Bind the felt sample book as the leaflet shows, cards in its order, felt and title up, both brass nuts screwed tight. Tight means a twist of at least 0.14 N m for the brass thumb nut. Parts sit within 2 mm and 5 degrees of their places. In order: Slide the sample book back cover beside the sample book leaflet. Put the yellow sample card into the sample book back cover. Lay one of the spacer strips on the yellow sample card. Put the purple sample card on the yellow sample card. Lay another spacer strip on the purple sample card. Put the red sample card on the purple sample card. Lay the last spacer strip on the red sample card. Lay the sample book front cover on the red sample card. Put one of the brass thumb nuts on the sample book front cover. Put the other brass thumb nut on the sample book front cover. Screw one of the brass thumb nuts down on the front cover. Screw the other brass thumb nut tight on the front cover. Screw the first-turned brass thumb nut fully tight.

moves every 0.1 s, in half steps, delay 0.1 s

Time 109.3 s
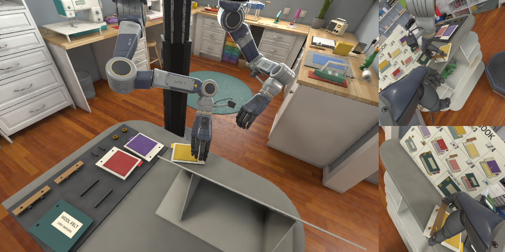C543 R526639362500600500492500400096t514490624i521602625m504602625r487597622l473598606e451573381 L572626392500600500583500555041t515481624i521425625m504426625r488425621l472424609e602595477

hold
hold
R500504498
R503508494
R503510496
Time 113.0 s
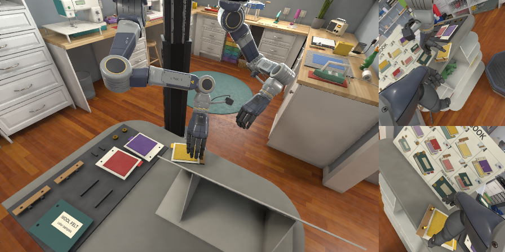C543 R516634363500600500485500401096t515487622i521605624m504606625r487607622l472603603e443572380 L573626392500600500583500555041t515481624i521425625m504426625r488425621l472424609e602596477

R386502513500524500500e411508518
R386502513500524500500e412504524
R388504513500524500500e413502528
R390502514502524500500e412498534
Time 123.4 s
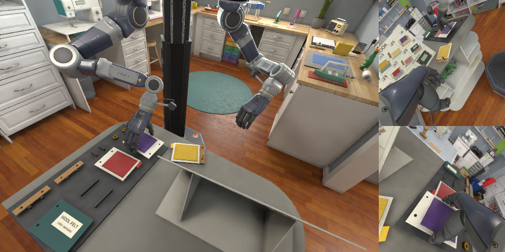C543 R463640368500600500448500414096t515492624i521604625m504604626r488604621l472599605e401572398 L572626392500600500583500555041t515481624i521425625m504426625r488425621l472424609e602595477

R531490498500492500500e523498478
R556484496500484500500e539498467
R576480494500478500500e552500461
R589482492500474500500e563500459
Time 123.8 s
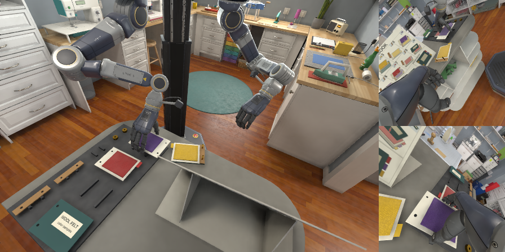C543 R475637367500600500458500409096t515492624i521604625m504604626r487604621l472599605e409572392 L572626392500600500583500555041t515481624i521425625m504426625r488425621l472424609e602595477

R596486490500472500500e567498460
R598492490500470500500e570498462
R600498490500470498500e571500469
R598500490500472498500e570498473
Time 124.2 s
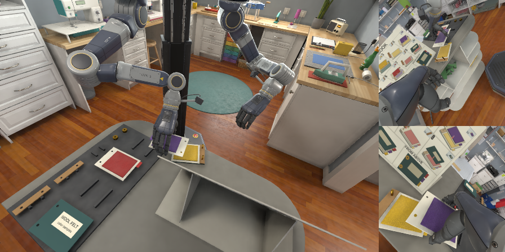C543 R493635365499600500476500403096t515492624i521604625m504604626r487604621l472599605e421572385 L572626392500600500583500555041t515481624i521425625m504426625r488425621l472424609e602596477

R591500491498474498500e567496478
R566510496498480500500m501498500r500497501
R535520498498488500500
R512518500
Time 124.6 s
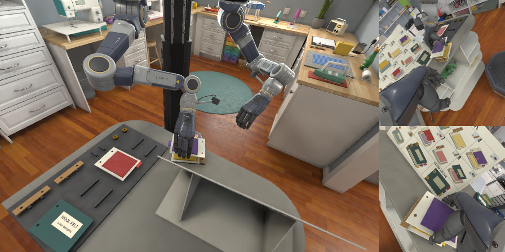C543 R511638363499600500494500400096t515492624i521604625m504604625r487604621l472599605e436572381 L573626392500600500583500555041t515481624i521425625m504426625r488425621l472424609e603596477

R500510502500500498500
R497504504
R497502504
hold
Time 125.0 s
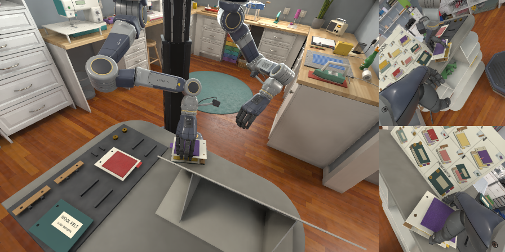C543 R511639363500600500494500400096t515492624i521604625m504604625r487604621l472599605e436573381 L572626392500600500583500555041t515481624i521425625m504426625r488425621l472424609e603596477

R498500502
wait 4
R495500503
R495502505
R497506506
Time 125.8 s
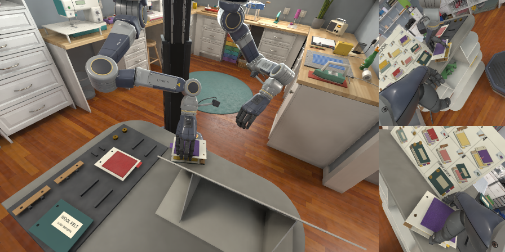C543 R511640364500600500494500400096t515492624i521604625m504604625r487604621l472599605e436573382 L572626392500600500583500555041t515481624i521425625m504426625r488425621l472424609e603596477

R497508504
R498508502
R498506502
R500502500
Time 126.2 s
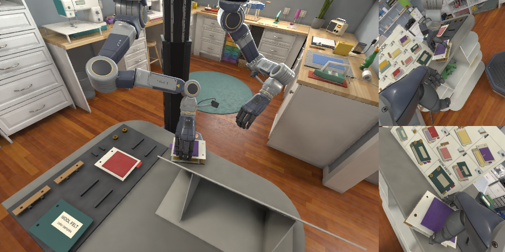C543 R511641364500600500494500400096t515492624i521604625m504604625r487604621l472599605e436574382 L572626392500600500583500555041t515481624i521425625m504426625r488425621l472424609e603596477

R500500500
hold
hold
R498506502
R500516502
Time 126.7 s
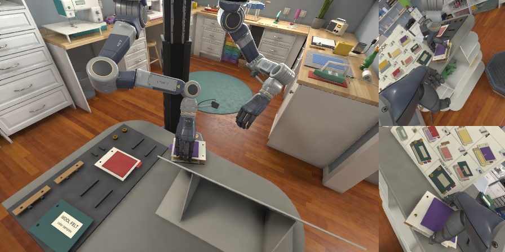C543 R511642364500600500494500400096t515492624i521604625m504604625r487604621l472599605e436575382 L572626392500600500583500555041t515481624i521425625m504426625r488425621l472424609e603596477

R500522500e506504501
R500522500
R500518502
R498512502t500510501m499498500
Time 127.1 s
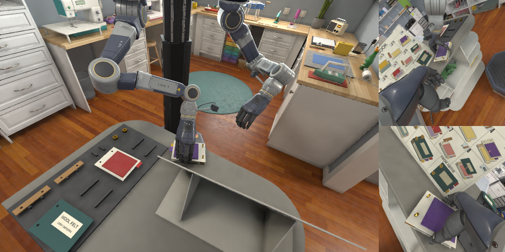C543 R511646364500600500494500400096t515492624i521604625m504604625r487604621l472599605e437576383 L572626392500600500583500555041t515481624i521425625m504426625r488425621l472424609e603596477

R498504502
hold
hold
Rt500507501i500496501r500498501
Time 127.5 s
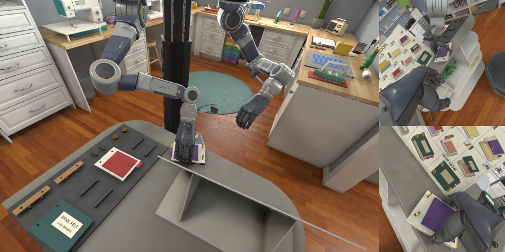C543 R511648364500600500494500400096t515493624i521605625m504604625r487604621l472599605e437576383 L572626392500600500583500555041t515481624i521425625m504426625r488425621l472424609e603596477

Rt500502500i500498500m500499500r500499500
Rt500499500i500501500m500501500r500501500l500501500
Rt500497500i500502500m500502500r500502500l500502499
Rt500497500r500503500
Rt500497499
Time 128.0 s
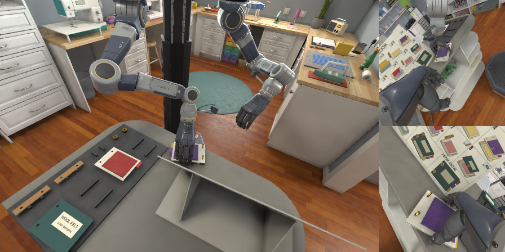C543 R511648364500600500494500400096t515490623i521607624m504606625r487606621l472600605e437576383 L572626392500600500583500555041t515481624i521425625m504426625r488425621l472424609e603596477

Rt500496499l500502499
hold
hold
Rt500499500
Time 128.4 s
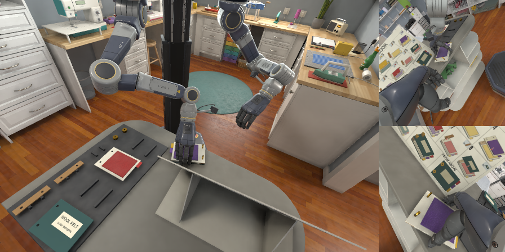C543 R511648364500600500494500400096t515486622i521605624m504606625r487607621l473600604e437576383 L572626392500600500583500555041t515481624i521425625m504426625r488425621l472424609e603596477

hold
R500498502
R498494502
R498480502
R498464502l500501499
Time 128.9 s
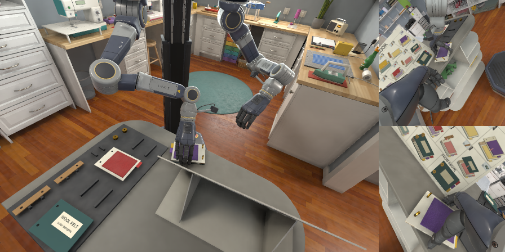C543 R511647364500600500494500400096t515485622i521605624m504606625r487607621l473601604e437576383 L572626392500600500583500555041t515481624i521425625m504426625r488425621l472424609e603596477

R493444503t500501500l500502499e492474490
R482434501500502500500t500502501i500501500l499503498e482466488
R447452488500506500500e451474499
R413478477500510500500e420482515
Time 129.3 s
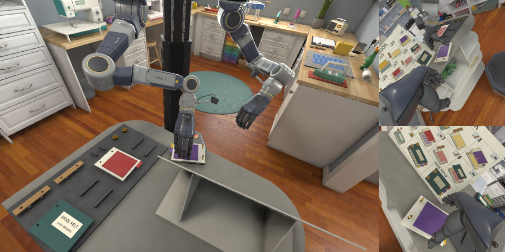C543 R506635363500600500492500400096t515487623i521606624m504606625r487607621l472601604e431570381 L573626392500600500583500555041t515481624i521425625m504426625r488425621l472424609e602596477

R395492474500514500500e408484525
R391498473500514500500e411482532
R391500473500514500500e413480539
R393498472500514500500e418478544
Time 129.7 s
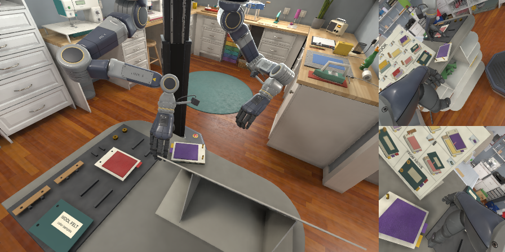C543 R483634357500600500482500402096t515487623i521606624m504606625r487607621l472601604e411566388 L572626392500600500583500555041t515481624i521425625m504426625r488425621l472424609e602596477

R393500472500514500500e424476547
R393502472500514500500e430476548
R391498473500514502500e435474551
R391496475500514502500e441474554
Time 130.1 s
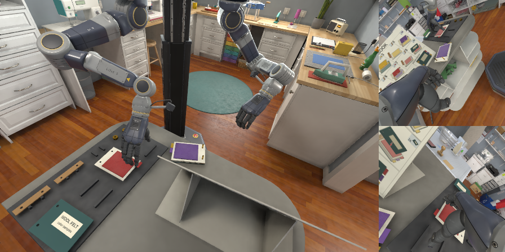C543 R463634351501600500473500404096t515487623i521606624m504606625r487607621l472601604e398562396 L572626392500600500583500555041t515481624i521425625m504426625r488425621l472424609e602596477

R391498473500514500500e449474554
R393500474500514500500e456476551
R395500474500514500500e465478546
R395502474500514500500e469480543
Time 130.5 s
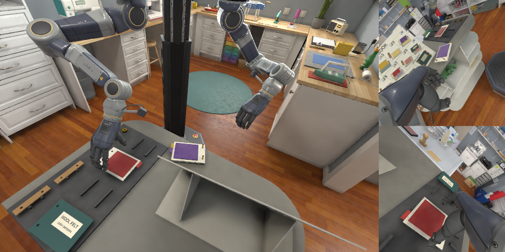C543 R436634344500600500462500408096t515487623i521606624m504606625r487607621l472601604e385556411 L572626392500600500583500555041t515481624i521425625m504426625r488425621l472424609e602596477

R393502474500514500500e475482538
R393502474500514500500e480486533
R395500472498514500500e485486528
R403502474498512502500e490490519
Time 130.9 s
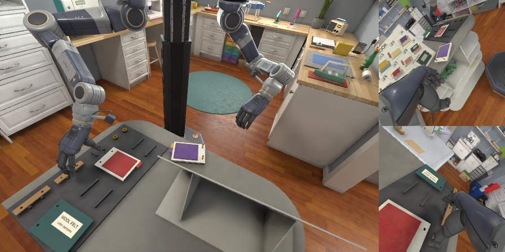C543 R413635338501600500452501412096t515487623i521606624m504606625r487607621l472601604e380552418 L572626392500600500583500555041t515481624i521425625m504426625r488425621l472424609e603596477

R430514483500508502500e499502506
R461526493500506500500e502514500
R484522497
R496512499
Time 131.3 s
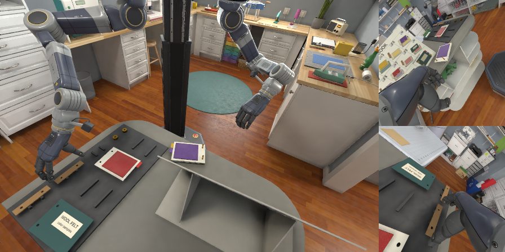C543 R403639335501600500448501415096t515487623i521606624m504606625r487607621l472601604e380553419 L572626392500600500583500555041t515481624i521425625m504426625r488425621l472424609e602596477

hold
R502502502
hold
hold
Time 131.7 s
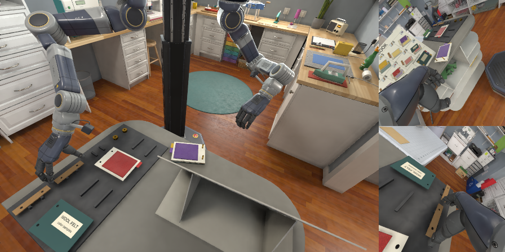C543 R403640335500600500448500415096t515487623i521606624m504606625r487607621l472601604e380554419 L572626392500600500583500555041t515481624i521425625m504426625r488425621l472424609e603596477

R500498502
hold
R500500502
R502508500
R502518498
R500522498
R500520500
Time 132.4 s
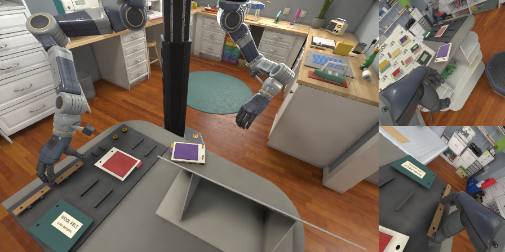C543 R403643334501600500448500415096t515487623i521606624m504606625r487607621l472601604e381557419 L572626392500600500583500555041t515481624i521425625m504426625r488425621l472424609e603596477

R502514502
R502508502
R502504502
hold
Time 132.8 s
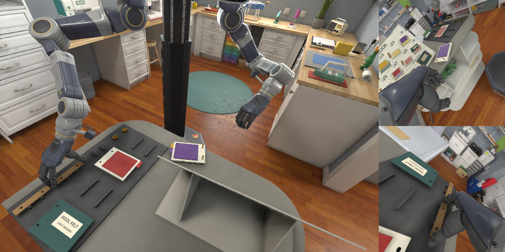C543 R403646334501600500448500415096t515487623i521606624m504606625r487607621l472601604e381558418 L572626392500600500583500555041t515481624i521425625m504426625r488425621l472424609e603596477

hold
hold
Rt500507501i500491501m500495500r500495500l500495503
hold
Rt500506501i500496501m500495500r500495500
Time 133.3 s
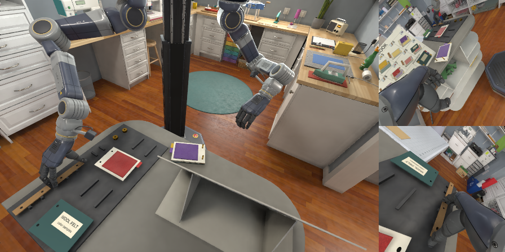C543 R403646334500600500448500415096t515489623i521602625m504604625r487604622l472598606e381559418 L572626392500600500583500555041t515481624i521425625m504426625r488425621l472424609e603596477

Rt500502502i500500501m500495500r500495500l500498501
Rt500504502i499495501m500499500r500492500
Rt500508503i499491501m500498500
Rt500511503
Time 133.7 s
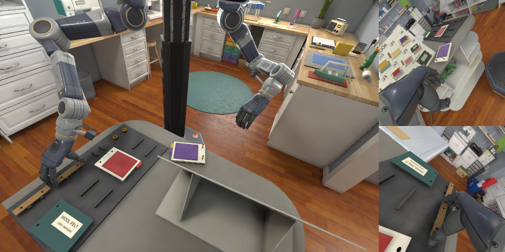C543 R403646334500600500448500415096t515489623i521600625m504602625r487595621l472595607e381559418 L572626392500600500583500555041t515481624i521425625m504426625r488425621l472424609e603596477

hold
hold
hold
hold
R500494502
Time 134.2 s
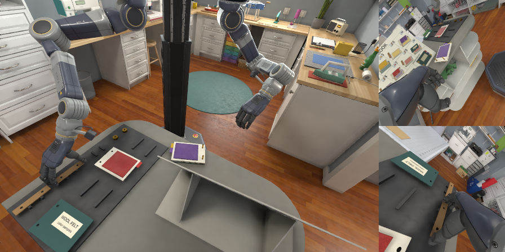C543 R403646334500600500448500415096t515490624i521601625m504602625r487594621l472595607e381559418 L572626392500600500583500555041t515481624i521425625m504426625r488425621l472424609e603596477

R500488502
R500480502
R502474502e496480497
R502474502e496478497
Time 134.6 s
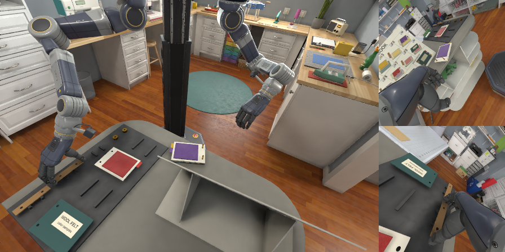C543 R403642334500600500448500415096t515490624i521601625m504602625r487594621l472595607e380556419 L572626392500600500583500555041t515481624i521425625m504426625r488425621l472424609e603596477

R500478500t500509502i500493502m500498501
R500486500
hold
hold
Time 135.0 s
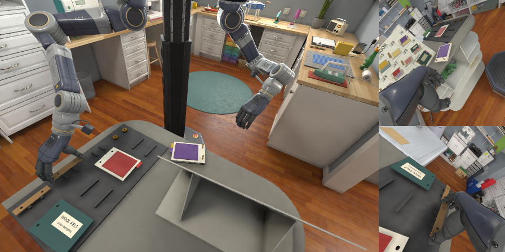C543 R403639334500600500448500415096t515490624i521601625m504602625r487594621l472595607e380554419 L572626392500600500583500555041t515481624i521425625m504426625r488425621l472424609e603596477

R515496507500498500500
R536496513500496500500
R565496520500492500500e506508489
R590496529500490500500e512510482
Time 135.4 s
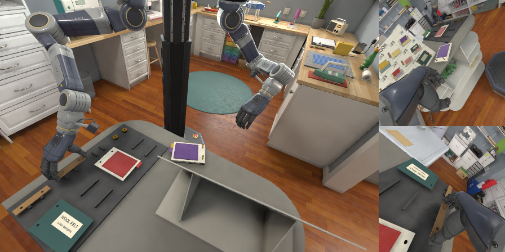C543 R410639337501600500451500413096t515490623i521601625m504602625r487594621l472595607e381555418 L572626392500600500583500555041t515481624i521425625m504426625r488425621l472424609e603596477

R602494533500490500500e515514476
R604494534500488500500e518516471
R605496536500488500500e525520464
R605496534500488500500e530520459
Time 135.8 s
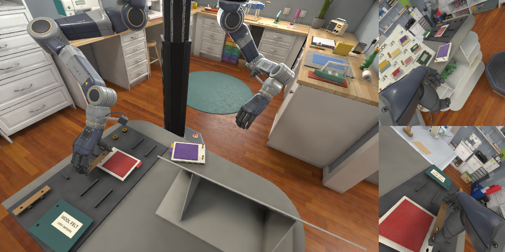C543 R433638344500600500458500409096t515490623i521601625m504602626r487594621l472595607e384558412 L572626392500600500583500555041t515481624i521425625m504426625r488425621l472424609e603596477

R605496534500488500500e537524454
R604496534500488500500t499508502i500492501m500497500e542526451
R606494530500488500500e551526446
R609496527500488500500e561528444
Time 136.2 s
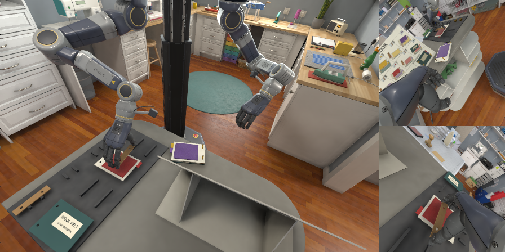C543 R453637350500600499466500406096t514489623i521600625m504601625r487594621l472595607e391562405 L572626392500600500583500555041t515481624i521425625m504426625r488425621l472424609e603596477

R609496527500488500500e569528446
R609498527500488500500e575526447
R607496524500488498500t501509502i500494501m500499500e581524450
R607496524500488498500e586522455
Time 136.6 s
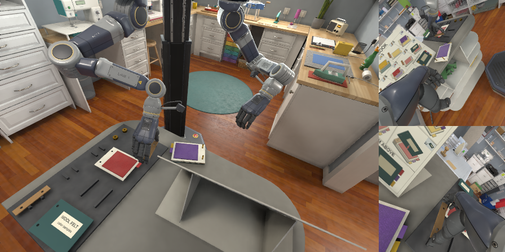C543 R477637355500600500474500403096t514489623i521599625m504601625r487594621l472595607e405568393 L572626392500600500583500555041t515481624i521425625m504426625r488425621l472424609e602596477

R606494520500488500500e591518460
R606494520500488500500e594514467
R606496518500488500500e597512471
R607498516500490500500e600508478
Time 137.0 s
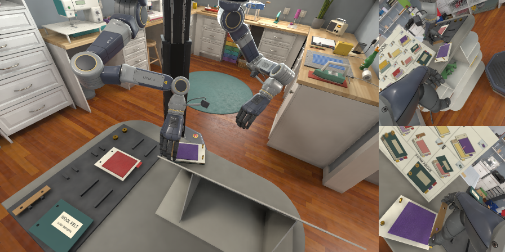C543 R503636360500600500484500401096t514489623i522600625m504601625r487594621l472595607e430573383 L572626392500600500583500555041t515481624i521425625m504426625r488425621l472424609e602596477

R607498514500490498500e599504484
R601500513500488498500t502508503e593502491
R574508508e569504499
R544516502498496498500
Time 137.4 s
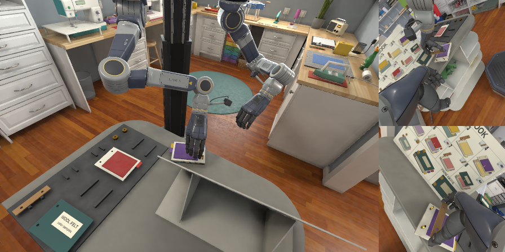C543 R523636362500600500491500400096t515489623i522600625m504601625r487594621l472595607e446573380 L572626392500600500583500555041t515481624i521425625m504426625r488425621l472424609e602596477

R518516501
R504510501
R498504500
Rt499508502
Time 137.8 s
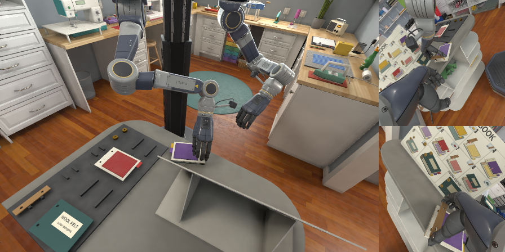C543 R527639362501600500492500400096t516489624i522600625m504601625r487594621l472595607e452575381 L572626392500600500583500555041t515481624i521425625m504426625r488425621l472424609e602596477

hold
R498500502
hold
hold
hold
